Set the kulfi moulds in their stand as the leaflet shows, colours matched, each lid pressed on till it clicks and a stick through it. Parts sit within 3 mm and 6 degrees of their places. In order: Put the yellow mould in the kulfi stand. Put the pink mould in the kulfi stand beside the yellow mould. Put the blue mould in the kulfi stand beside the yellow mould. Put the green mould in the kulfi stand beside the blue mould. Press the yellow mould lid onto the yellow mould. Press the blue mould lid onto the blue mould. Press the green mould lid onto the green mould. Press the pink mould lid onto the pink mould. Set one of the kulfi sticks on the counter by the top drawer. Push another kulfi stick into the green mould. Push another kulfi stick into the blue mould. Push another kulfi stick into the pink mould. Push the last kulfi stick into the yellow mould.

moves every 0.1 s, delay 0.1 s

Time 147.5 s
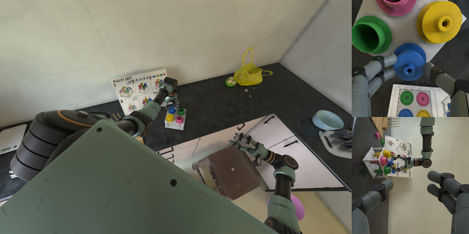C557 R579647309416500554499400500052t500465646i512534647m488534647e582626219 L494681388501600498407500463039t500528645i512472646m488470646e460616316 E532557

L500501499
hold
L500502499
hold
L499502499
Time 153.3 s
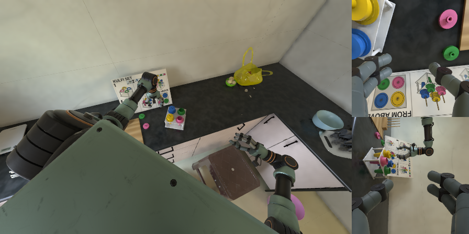C557 R579647309416500554499400500052t500465646i512534647m488534647e582626219 L461673388501600497401500488057t500538645i512463646m488463646e430614314 E532557

L470512498501507500500
L469512498501506500500
L469513498500506500500
L470513499500506500500
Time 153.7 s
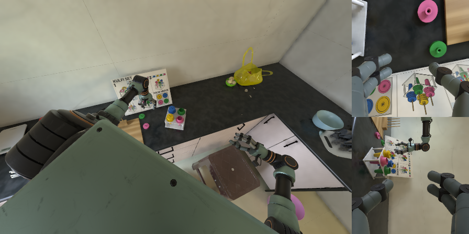C557 R579647309416500554499400500052t500465646i512534647m488534647e582626219 L449678387501600498400501496057t500538645i512463646m488463646e423612313 E532557

L471513499501507500500
L473514498501506500500
L477516498500505500500
L482518498500504500500
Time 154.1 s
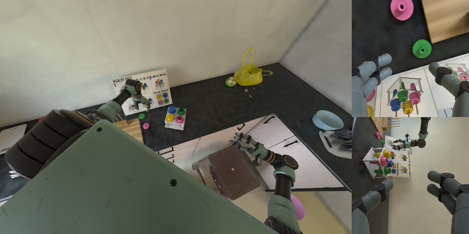C557 R579647309416500554499400500052t500465646i512534647m488534647e582626219 L437685388501600498400501506057t500538645i512463646m488463646e418609312 E532557

L489518498
L493517499501502501500
L496513499
L497508499
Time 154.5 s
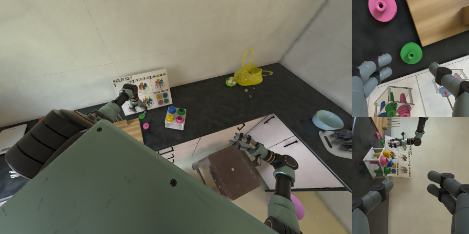C557 R579647309416500554499400500052t500465646i512534647m488534647e582626219 L431694387500600498401500511057t500538645i512463646m488463646e420610312 E532557

L499504498500500500500
hold
hold
L500498499
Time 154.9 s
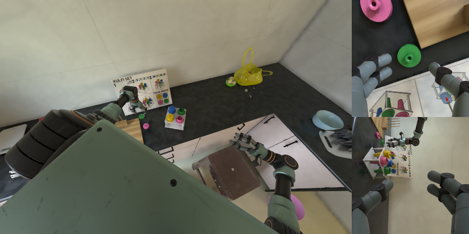C557 R579647309416500554499400500052t500465646i512534647m488534647e582626219 L430696387500600498401500511057t500538645i512463646m488463646e421610313 E532557

hold
hold
hold
L501498499
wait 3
L500500499
L500502499
L500504499
